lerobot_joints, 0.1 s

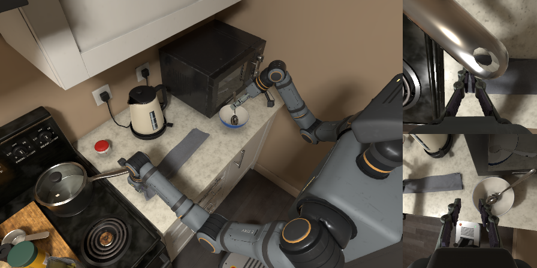R joints 23 27 121 43 -108 25, 526 -233 1105, 45 24 -86, 3 -97 -25, 40. L joints 35 8 74 6 -98 4, 619 274 931, 18 2 -98, 11 -99 0, 4. Torso joints 785. Camera 181 463 1816, 38 -50 -78, -76 -65 4
{"right_j1.pos": 22.6, "right_j2.pos": 26.8, "right_j3.pos": 121.4, "right_j4.pos": 43.2, "right_j5.pos": -108.3, "right_j6.pos": 24.9, "right_grip.pos": 38, "left_j1.pos": 34.6, "left_j2.pos": 7.5, "left_j3.pos": 74.0, "left_j4.pos": 6.1, "left_j5.pos": -98.5, "left_j6.pos": 4.3, "left_grip.pos": 3, "t1.pos": 785.1}

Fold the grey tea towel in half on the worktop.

{"right_j1.pos": 22.7, "right_j2.pos": 26.6, "right_j3.pos": 121.3, "right_j4.pos": 42.9, "right_j5.pos": -108.4, "right_j6.pos": 24.7, "right_grip.pos": 38, "left_j1.pos": 34.5, "left_j2.pos": 7.5, "left_j3.pos": 73.6, "left_j4.pos": 5.9, "left_j5.pos": -98.2, "left_j6.pos": 4.2, "left_grip.pos": 0, "t1.pos": 784.8}
